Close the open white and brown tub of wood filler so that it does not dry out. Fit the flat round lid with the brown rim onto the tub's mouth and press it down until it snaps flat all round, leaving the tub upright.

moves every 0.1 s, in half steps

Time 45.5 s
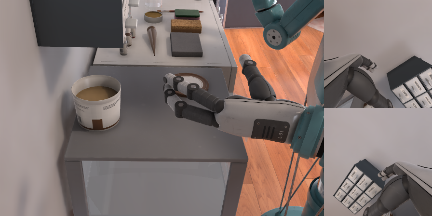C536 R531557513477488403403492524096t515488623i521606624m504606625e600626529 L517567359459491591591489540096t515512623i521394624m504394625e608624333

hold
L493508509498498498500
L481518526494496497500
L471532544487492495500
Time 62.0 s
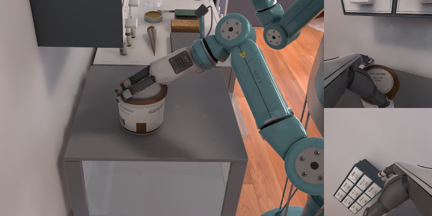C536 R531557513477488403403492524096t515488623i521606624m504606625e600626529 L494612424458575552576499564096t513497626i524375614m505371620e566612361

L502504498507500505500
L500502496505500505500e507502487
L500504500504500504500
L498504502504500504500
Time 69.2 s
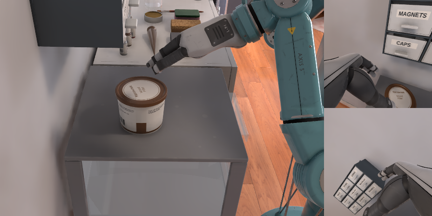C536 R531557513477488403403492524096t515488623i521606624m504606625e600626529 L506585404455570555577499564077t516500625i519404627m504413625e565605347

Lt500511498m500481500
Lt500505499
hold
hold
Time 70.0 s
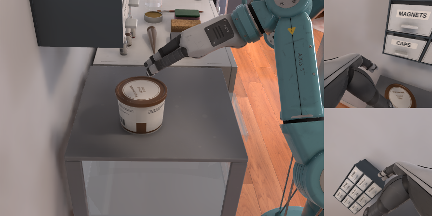C536 R531557513477488403403492524096t515488623i521606624m504606625e600626529 L506585404455570555577499564096t516512623i520399626m504394625e565605347

hold
hold
hold
hold
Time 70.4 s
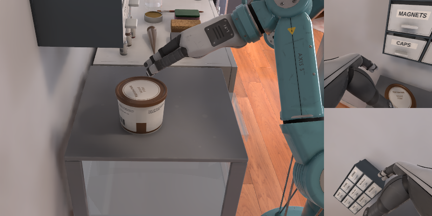C536 R531557513477488403403492524096t515488623i521606624m504606625e600626529 L506585404455570555577499564096t516512623i520399626m504394625e565605347

done
